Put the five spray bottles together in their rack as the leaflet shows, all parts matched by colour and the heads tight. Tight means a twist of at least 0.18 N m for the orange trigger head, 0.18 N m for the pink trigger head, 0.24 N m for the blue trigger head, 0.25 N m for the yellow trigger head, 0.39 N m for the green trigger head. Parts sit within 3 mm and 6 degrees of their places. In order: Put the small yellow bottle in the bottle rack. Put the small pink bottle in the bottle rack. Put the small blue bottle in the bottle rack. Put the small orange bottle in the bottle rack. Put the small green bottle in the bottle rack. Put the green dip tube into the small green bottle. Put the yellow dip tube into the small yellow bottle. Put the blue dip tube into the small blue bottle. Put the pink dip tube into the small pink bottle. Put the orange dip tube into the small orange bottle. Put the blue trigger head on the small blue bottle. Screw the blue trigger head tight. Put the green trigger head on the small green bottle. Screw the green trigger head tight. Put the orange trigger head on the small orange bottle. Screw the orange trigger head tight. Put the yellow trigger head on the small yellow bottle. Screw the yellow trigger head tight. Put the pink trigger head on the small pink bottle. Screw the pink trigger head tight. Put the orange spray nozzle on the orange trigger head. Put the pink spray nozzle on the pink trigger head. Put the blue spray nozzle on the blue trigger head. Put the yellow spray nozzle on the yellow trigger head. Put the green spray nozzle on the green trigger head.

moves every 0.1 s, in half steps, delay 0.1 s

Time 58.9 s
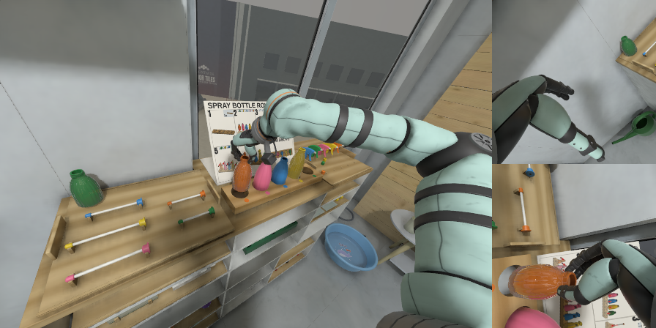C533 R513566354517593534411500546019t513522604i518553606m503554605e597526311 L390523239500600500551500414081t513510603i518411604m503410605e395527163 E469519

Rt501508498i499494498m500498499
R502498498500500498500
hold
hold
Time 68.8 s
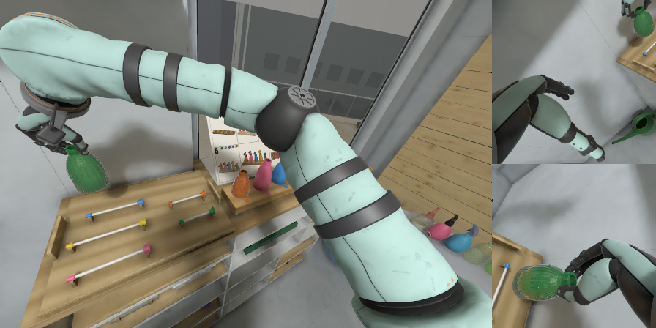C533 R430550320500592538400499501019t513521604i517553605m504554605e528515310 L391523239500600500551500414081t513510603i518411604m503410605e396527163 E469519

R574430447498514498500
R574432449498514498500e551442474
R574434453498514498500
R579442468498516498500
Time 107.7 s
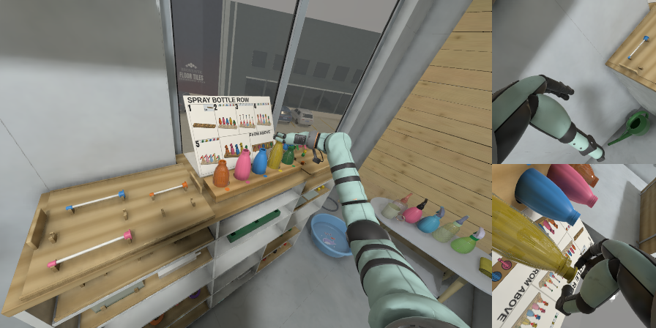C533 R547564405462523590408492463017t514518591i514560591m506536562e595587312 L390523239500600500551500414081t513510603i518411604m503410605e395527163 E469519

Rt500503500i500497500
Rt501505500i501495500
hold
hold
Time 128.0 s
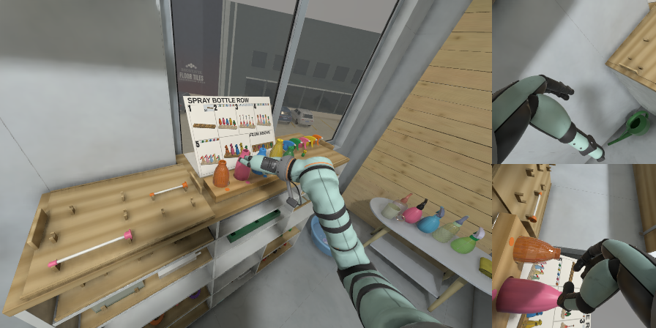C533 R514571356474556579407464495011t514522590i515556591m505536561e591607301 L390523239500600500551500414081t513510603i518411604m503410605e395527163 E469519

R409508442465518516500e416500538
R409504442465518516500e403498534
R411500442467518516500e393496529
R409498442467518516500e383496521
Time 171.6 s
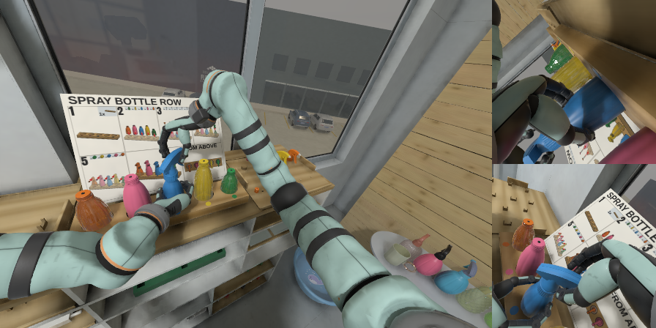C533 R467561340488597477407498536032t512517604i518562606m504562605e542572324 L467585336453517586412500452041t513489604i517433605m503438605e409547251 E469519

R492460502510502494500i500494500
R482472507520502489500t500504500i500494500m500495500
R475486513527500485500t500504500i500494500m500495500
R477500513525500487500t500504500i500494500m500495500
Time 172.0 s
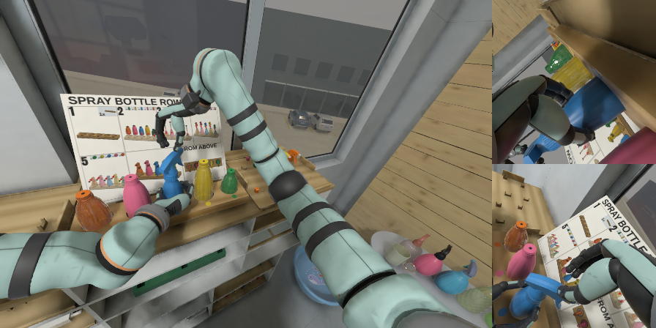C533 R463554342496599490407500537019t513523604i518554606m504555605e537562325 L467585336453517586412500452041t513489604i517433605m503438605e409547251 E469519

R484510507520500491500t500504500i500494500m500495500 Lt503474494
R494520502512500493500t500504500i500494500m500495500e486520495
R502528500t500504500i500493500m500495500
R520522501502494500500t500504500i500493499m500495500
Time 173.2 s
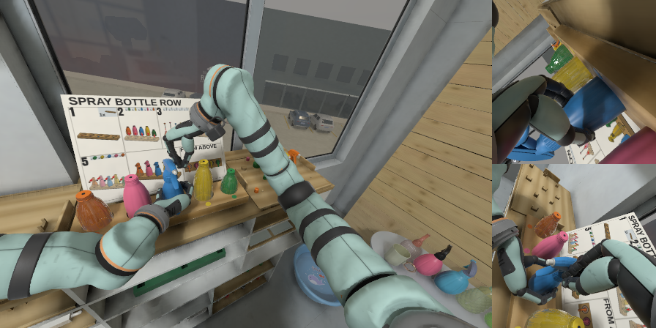C533 R472561330500600501400500510000t512536604i519541605m504540604e545570326 L466585336453517586412500452041t513490604i517433605m503439605e409547251 E469519

R441500479498478500500t503522489i497485493
R440498503498478500500i496488494
R445498524500480500500t504517491i498488493 Lt501472494m501509497
R464500542502482502500t504516492i498488494m502497498
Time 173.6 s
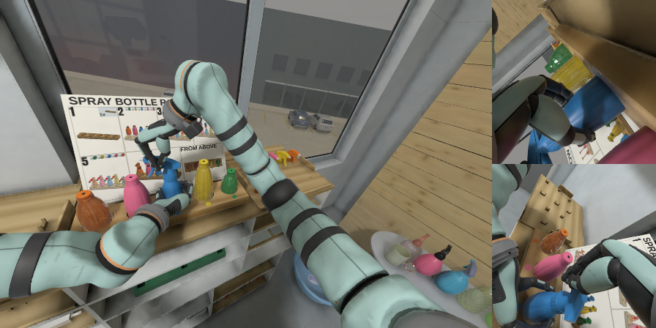C533 R461561329501600500400501495000t511540602i518538604m502538603e536569323 L467585336453517586412500452041t512490604i516434605m503439605e409547251 E469519

R482498555502480502500t502508497i500494498m501499500
R507498556500480502500t501499499i501500500m500501501e478486495
R530498549502480500500t500497500m499501501e496490500
R548498536502480500500t500503498i499497499m500500501
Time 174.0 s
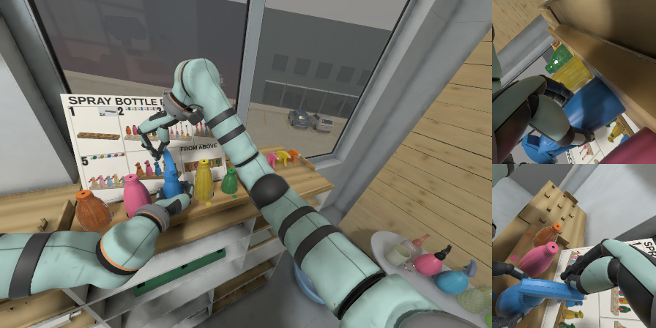C533 R460562342500600500403500478000t512539602i519541605m503539604e529565321 L467585336453517586412500452041t511490604i517433605m504438605e410547251 E469519

R559498517502482500500t502513494i498490495m501497498
R562498491502482500500t503518491i497486493m501495497
R555496470500480500500m501494497
R538496458500482500500i496491496
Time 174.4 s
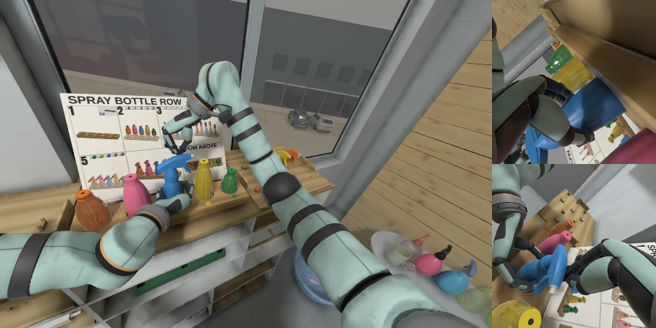C533 R472561342500600501407500463000t512542601i518538604m503540604e538566324 L467584336453517586412500452041t511490604i517433605m504438605e409547251 E469519

R520500455500484498500t504515493i498489494
R506500456498486498500t502510495i500492496m500496497
R496498462498488500500t501503498i501498499m499499499 Lt504473494
R495490478498492500500t500496500i502503501m499501501e488500497
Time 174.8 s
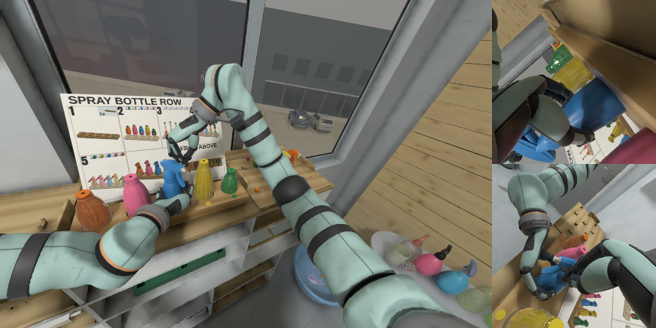C533 R475562334500600501411500455000t510541601i516538604m503540604e542567325 L467584336453517586412500452041t512490604i517434605m504439605e409547251 E469519

R500482494498496500500t500496500i503503501m500501501
R500472500t499491501i503508502m500506502
R498466500t498479503i504518505m499516503
R488474501500498500500t498469502i503527504m498527503e492468502
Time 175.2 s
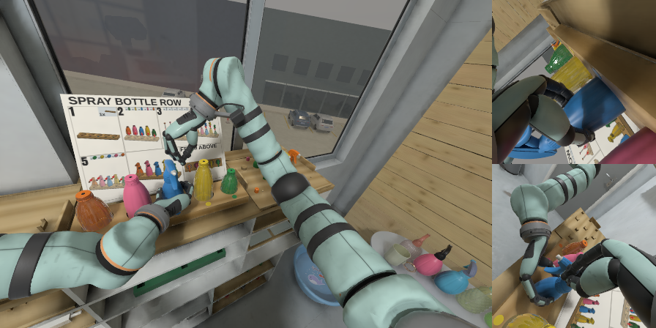C533 R475557333500600500412500452000t511534602i521546606m502546606e541563325 L467585336453517586412500452041t512490604i517434605m504439605e409547251 E469519

R478488505t499474501i501524501m500524500
R474496509t501485500i499515499
R472500507i498507498m501505498
R476500507t501498501i497502499
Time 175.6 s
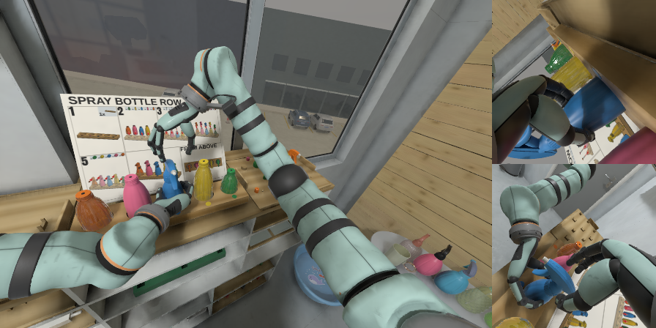C533 R470556335500600500413500451046t510510603i521569607m502569606e538560325 L467585336453517586412500452041t512490604i517434605m504439605e409547251 E469519

R480500505t501500501i498500499m501500500
R488500503
R496498498i499500499
hold
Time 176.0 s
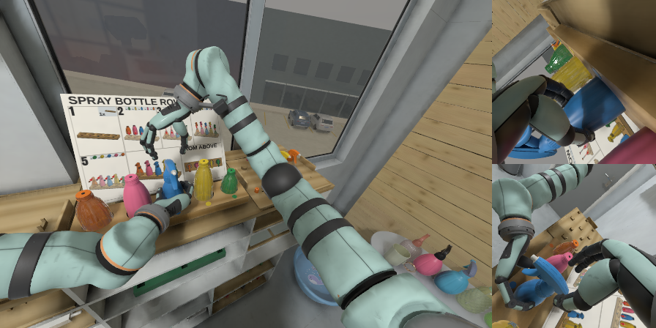C533 R466556336500600500413500451047t511509604i519569606m503569606e534559324 L467585336453517586412500452041t512490604i517434605m504439605e409547251 E469519

Rt501501500i499500499
R500498498500502500500 Lt504470493i501517497m500511497
R502502494500512500500m500500499 Lt506456483i500527492m500516494
R503508488502524500500 Lt507449476i500533488m500519492
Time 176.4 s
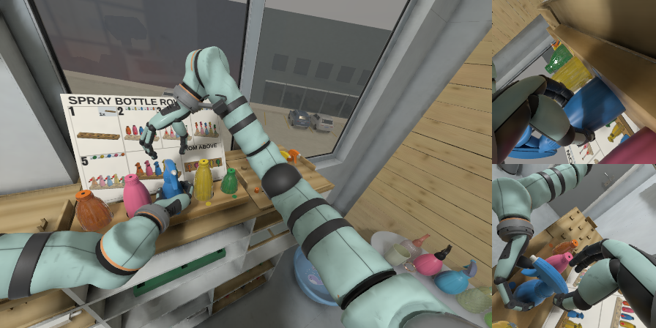C533 R466557335500600500411500455046t512510604i518569605m503569606e535560324 L467585336453517586412500452041t512489604i517434605m503439605e410547251 E469519

R503518488500538500500 Lt507448474i500535487m501521491
R504526490500552500500t501502500i500498500m500498500e522542501 Lt508448475
R502524494500552500500t501505500i500495500m500495500e518536499
R500516496500546500500t500505500i500495500e514522499
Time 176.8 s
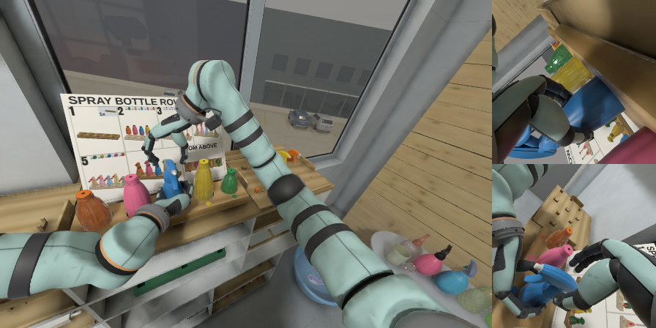C533 R466562334500600500401500488043t513512604i518567605m503567605e540568325 L467585336453517586412499452039t511489604i515434605m503439605e409547251 E469519

R500506498500540500500t500504500i500495500m500495500e510508500
R500498498500536500500t500504500i500496500m500496500
R500498498500534500500t501509499i500494499
R500498498500532500500t502526493i499484496m500492498
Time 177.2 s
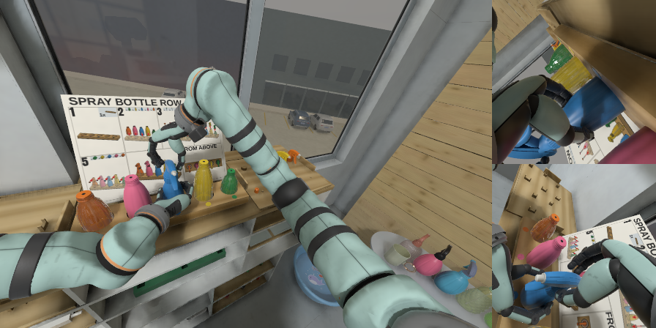C533 R466564334500600500402500518031t513518604i518561605m503562605e543568325 L467585336453517586412499452039t511489604i514434605m503439605e409547251 E469519

R500496498500528500500t504538483i499476491m500487495
R498496498500520500500t503529487i499482494
R500496498500510500500t502520492i500487496m501487497
R502496498500504500500t502512496i500492498m501490498
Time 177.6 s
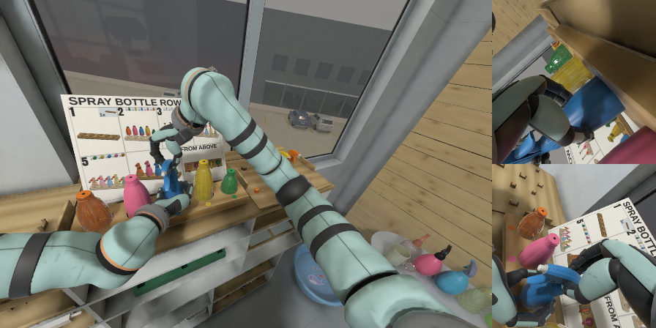C533 R466564334500600500405500533015t512528602i517552603m503561604e544567326 L467585336453517586412500452039t512489604i514434605m503439605e409547251 E469519

R500496498t502505499i500497500m500493499
R500496498t501498500i500503501m500496499
Rt500496501i500505502m500498500
Rt500496501i500505501
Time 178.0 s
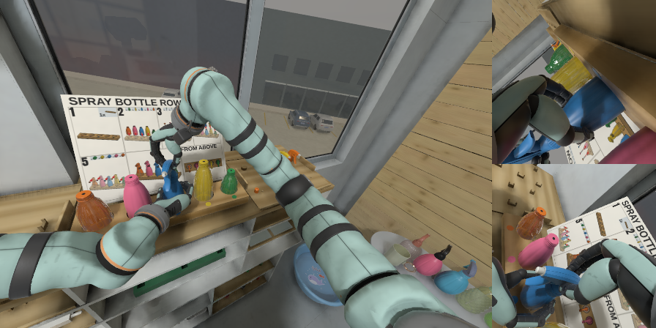C533 R466564334500600500406500533020t513524603i518554604m503560605e544567326 L467585336453517586412499452039t511489604i514434605m503439605e409547251 E469519

R500498498500506500500t500497501i500504501
R500498498500518500500
R500496498500526500500m500499500e496496500
R498496498500530500500i500501500
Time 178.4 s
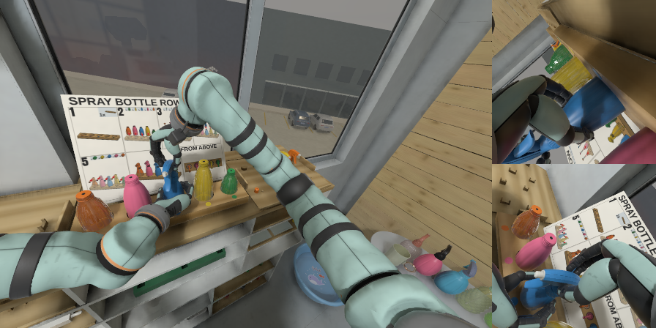C533 R466564334500600500410500544025t512521604i518557605m504560606e544565326 L467585336453517586412499452039t511489604i514434605m503439605e409547251 E469519

R498496498500532500500
R500496498500530500500t501500500
R500498498500530500500t502500500
R498496498500532500500
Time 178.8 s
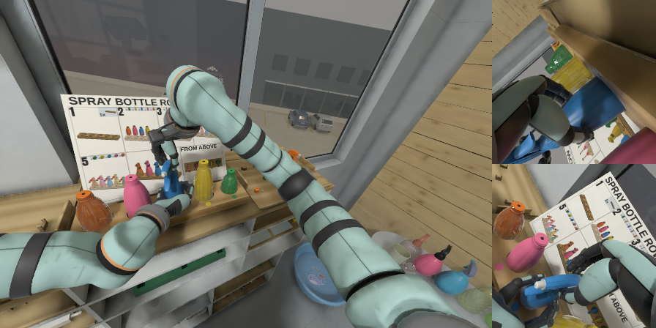C533 R465564334500600500423500564028t510519604i518558605m504561606e544561327 L467585336453517586412499452039t512488604i514435605m503439605e409547251 E469519

R498496498502532500500
R498496498502530500500
R500496498500530500500e488482499 Lt507449474i503534487
R500496500500532500500
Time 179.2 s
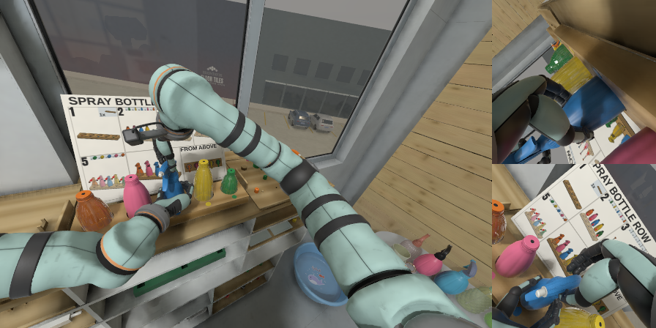C533 R465564334500600500437500578029t508518604i518558605m505561606e544556327 L467585336453517587412500452038t512488604i514435605m503439605e409547251 E469519

R498496500500532500500
R498496498500532500500
R498496498500532500500
R498496500500532500500
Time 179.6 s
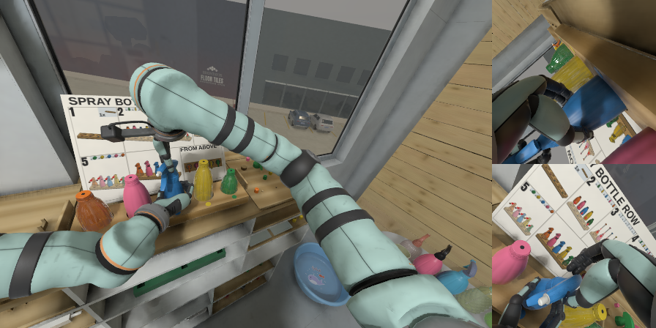C533 R464564334500600500460500592030t504517604i518558605m505561606e542549326 L467584336453517587412500453038t511487604i517435605m504439605e409547251 E469519

R500496500500534500500
R500496500500534500500t510502501i500502500m498500499
R498496500500534498500e478472491
R498496500500534498500
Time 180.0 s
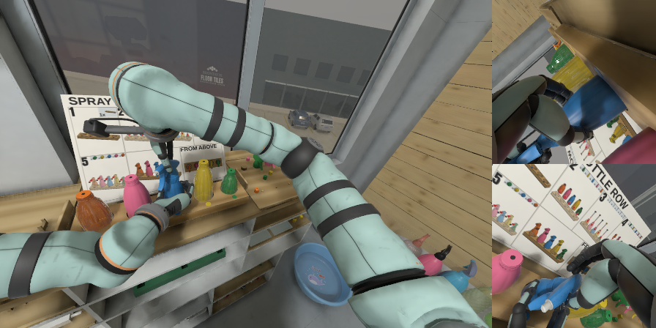C533 R464564335500600499482501598032t501516603i518560605m506562605e539542324 L467584336454517587412501453037t511487604i517435605m504440605e409547251 E469519

R500496500502528498500
R502496498502518498500
hold
hold
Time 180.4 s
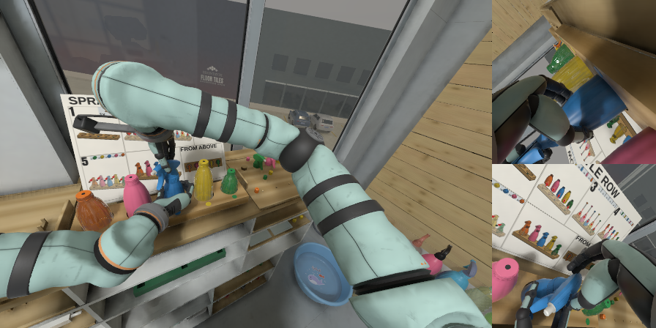C533 R464564335500600500494500600032t499516603i518560605m507562605e538538323 L467584336455517588411501454037t511487604i517435605m504440604e409547250 E469519

R502496498500492498500m498499500
R502496498500478498500i500501500 Lt505462486i500525493m500514495
R502496498500464498500t513501501i500502500m498500500 Lt501486498i500509499m500505499
R504498498500452498500t511500501m498501500 Lt500501500i500499500m501500500
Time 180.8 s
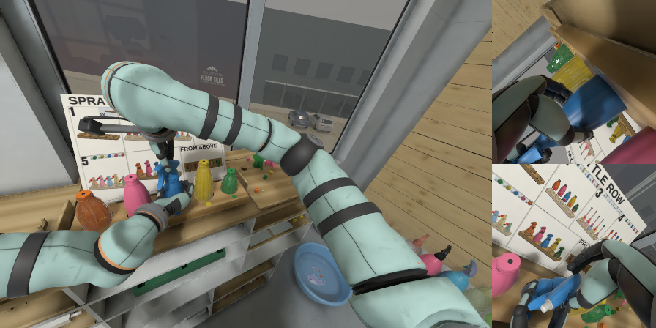C533 R464563335500600500475500597033t505516604i518561605m506561606e540543325 L467584336454517587412501453038t511488604i516435605m503439605e409547250 E469519

R504498498500448500500i500502500 Lt500501500m500499500
R504498496500446500500t505502500i500499500m498499500 Lt500501500i501499500m500499500
R502500496500444500500t501508499i500495499m499497499 Lt501501500i501499500m500499500
R502498498500444500500t502515497i500491498m499495498 Lt501504499i501495500m500495500
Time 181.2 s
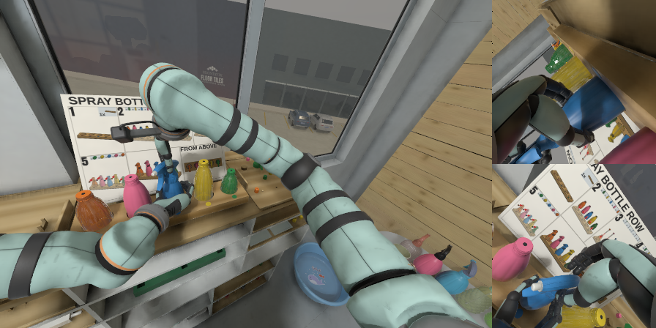C533 R465564334500600500437500578030t512518604i518560605m504561605e544555327 L467585336453517586412500452044t510491604i517432605m503437605e409547251 E469519

R502498498500444500500t502517496i499490498m500494498 Lt502509499i501488500m500488500
R502498498500444500500t501497501i500501501m500499501 Lt502512499i501483499m500484499
R502496498500444500500i500503502m500503501 Lt501507500i500490500m500490500
R500496500500446500500t500498501i500501501m500501501e486530495 Lt501501501i500499500m500496500
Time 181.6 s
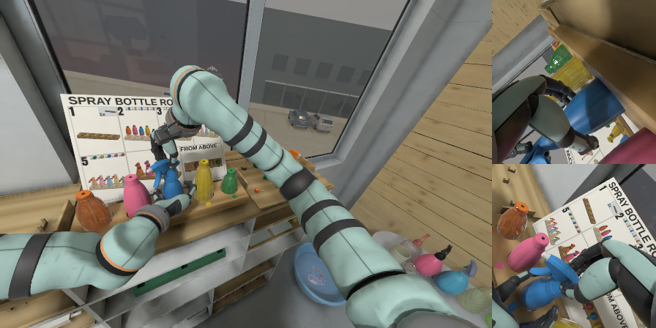C533 R465563335500600500410500544022t513523604i518557605m504558605e545563326 L467585336453517586412500452070t512502604i518416605m503422605e409547251 E469519

R500496500500456500500t500511497i500494498m500497499 Lt500498501i500504501
R500498498500468500500t499502500i500498500m500498500 Li500505500
R500498498500482498500t499502501i500497500m500496500 Li500504500
Rt500495502i500503501m500496501 Lt500499500
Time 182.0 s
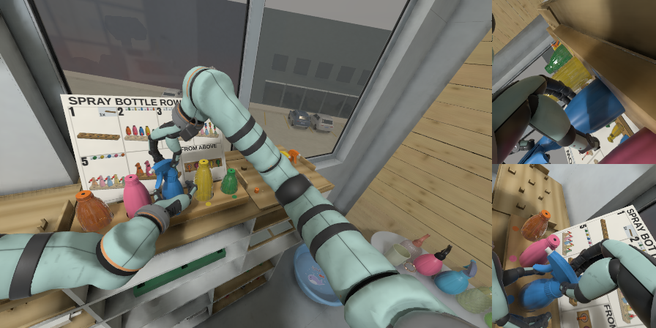C533 R465563335500600500402500520017t513526604i518554605m504557605e543566326 L467585336453517586412500452066t512500604i518422605m503422605e409547251 E469519

R500498496 L504496490
R502498496502500500500t500497500m500495500 L507494484
R502498498502490500500m500495500 L513492473
R502498498500478500500m500495500 L516490463
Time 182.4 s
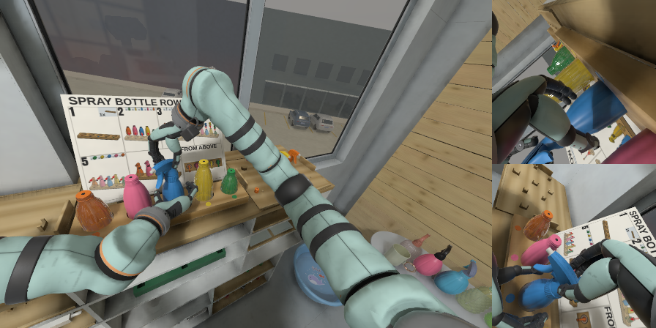C533 R465564335501600500402501518019t513523605i518557605m504552605e544566326 L468585334453517586412500452064t513499604i518422605m503422605e409547251 E469519

R500498496500468500500m500495500 L518490459
R500498498500460500500m500494500 L518490459
R502498498500456500500t500502500i500499500m500499500e478506495 L513492467e502498502
R502496498500456502500t501509498i500495499m500499499 L509494480
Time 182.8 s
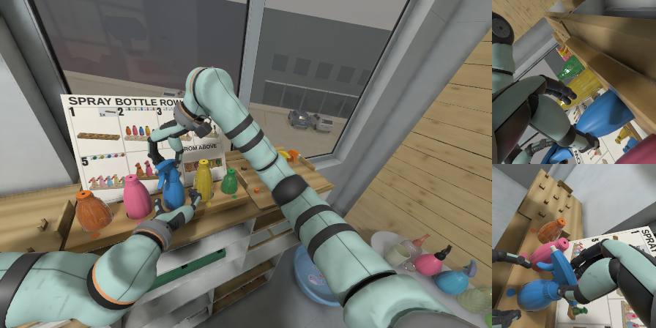C533 R465564335500600500401501487017t513522605i518557605m504546606e541567325 L472583325453517586412500452064t513499604i518422605m503422605e409547250 E469519

R502498500500456500500t501516496i500491498m500497498 L506496490
R502498500500458500500t501517495i500490497m500494497
R500496498500466500500t500514496m500493496
R500496498500476500500t500514495i499491497m500491495
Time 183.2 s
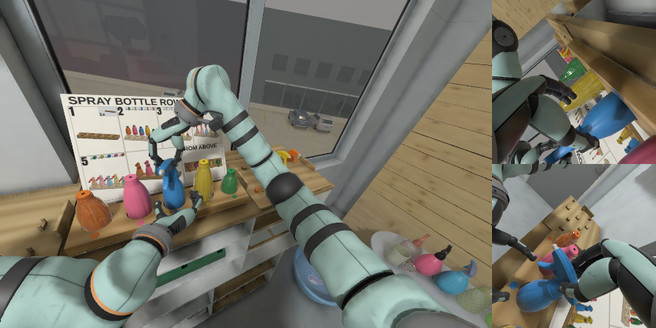C533 R465564335500600500408500460011t514526604i518552605m504548606e538566324 L473583324453517586412500452064t513499604i518422605m503422605e409547250 E469519

R502496498500486500500m500491496
Rt500515495
Ri500493498
hold
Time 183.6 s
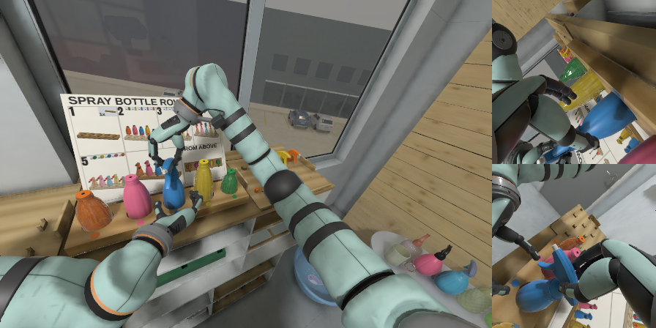C533 R466564335500600500412500452011t513526604i517552604m503547606e536564324 L473583324453517586412500452064t513499604i518422605m503422605e409547250 E469519

hold
R500496496502494500500
R502496496502488500500
R502496496500484500500
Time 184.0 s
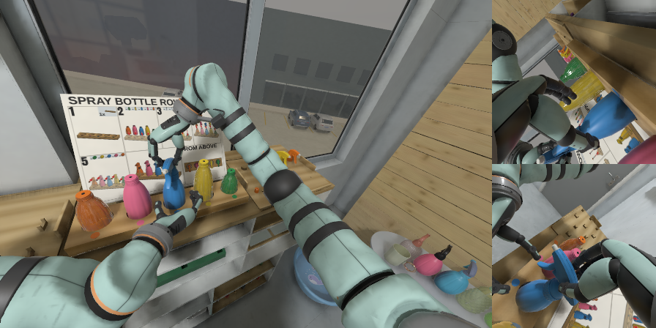C533 R466564335500600501415500448011t513526604i517552605m503547606e536563324 L473583324453517586412500452064t513499604i518422605m503422605e409547250 E469519

R502496496500480500500
R502498496502476500500
R502498496502476500500
R502496496502478500500
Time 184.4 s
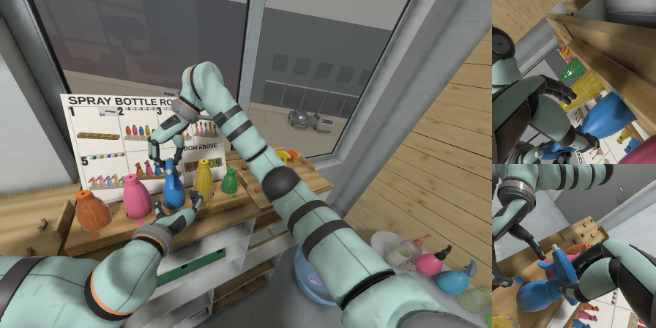C533 R466564335500600501423501436011t513526604i517552605m503547606e534562324 L473583324453517586412500452064t513499604i518422605m503422605e409547250 E469519

R502496496500480500500
R502498496500486500500t499515495
R502500496
hold
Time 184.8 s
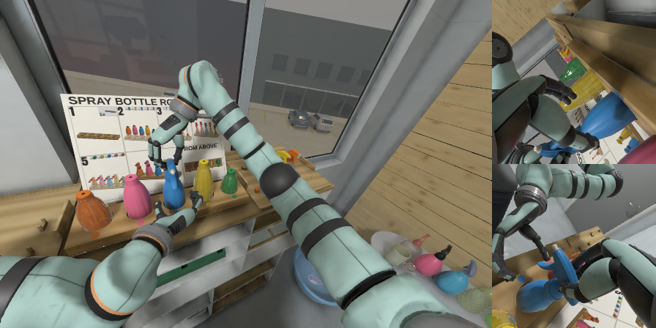C533 R466564335500600501432501426011t513526604i517552605m503547606e533559323 L473583324453517586412500452064t513499604i518422605m503422605e409547250 E469519

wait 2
Rt499508498i500496499m501496498
Rt501500500i500500501m500499500
Rt500499500i500501500m500501500
Rt500499500i500502500m500502500
Rt500499500i500503500m500503500
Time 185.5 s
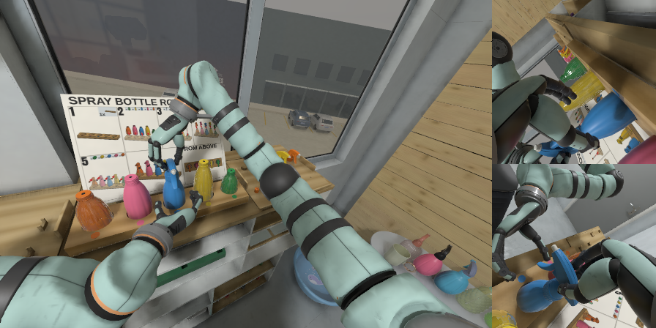C533 R466564335500600501432501427014t513523604i517553605m503548606e533559323 L473583324453517586412500452064t513499604i518422605m503422605e409547251 E469519

Rt500498500i500503500m500503500
Rt500491500i500509500m500512500
Ri500507500m500512499
Rt500495500
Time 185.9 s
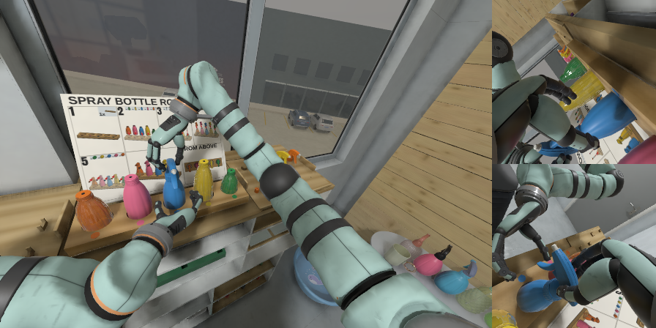C533 R466564335500600501432501427026t513519604i518559605m503556606e533559323 L473583324453517586412500452064t513499604i518422605m503422605e409547250 E469519

Rt500499500m501504500
hold
hold
R500492498 L508496494
R500484496 L521498485
